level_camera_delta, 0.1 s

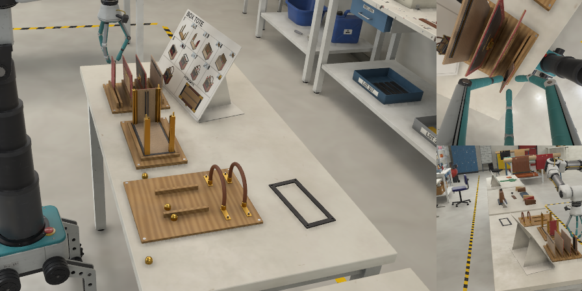R -331 778 1807, 0 100 0, -95 0 -32, 32, tips 0 -23 200, 19 11 199, -20 11 200. Base. Camera 909, 4 53 85, 100 -8 0

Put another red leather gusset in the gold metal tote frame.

R499502500500500500501t500500500i501500500m500500500 B500500500
